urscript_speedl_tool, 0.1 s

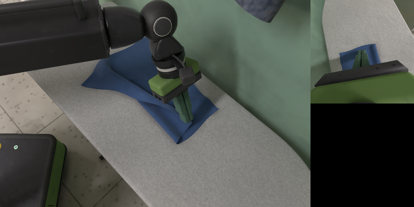R 108 538 219, 34 86 -39, -78 2 -62, 2. Camera 1462, 5 90 43, 100 -5 0

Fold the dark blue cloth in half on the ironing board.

speedl(in_tool([-0.010, -0.002, 0.044, 0.01, -0.42, 0.02]), a=5)
rq_move(248)
